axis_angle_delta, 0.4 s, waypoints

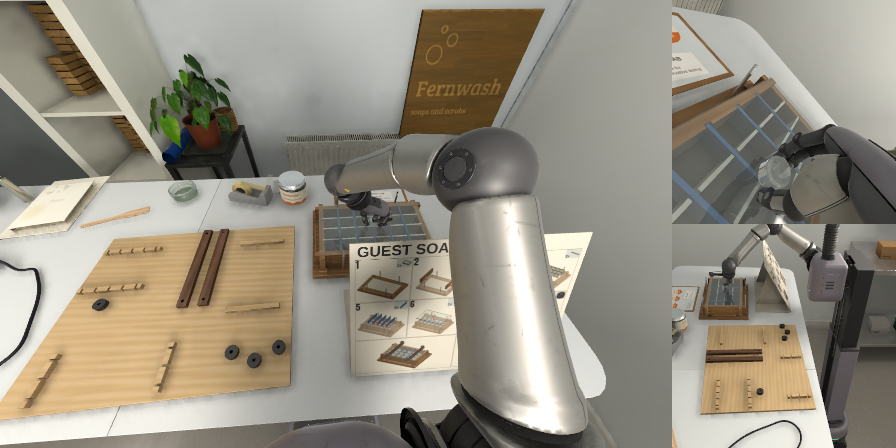R 539 -156 89, 7 -2 -100, -3 -100 1, 25, tips 13 21 105, 20 60 105, 5 57 105, -9 36 46. Base. Head -6 49. Camera 129 -9 564, 66 -6 -75, -10 -100 0

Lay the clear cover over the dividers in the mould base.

position: 0.0 0.0 4.1; rotation: 0.10 0.96 -0.25 0.1; gripper: 4.2; thumb: 0.0 -0.9 0.0; index: -0.1 0.6 0.0; middle: 0.0 0.9 0.0; ring: 0.0 -0.1 0.4
base: 0.0 0.0 0.0
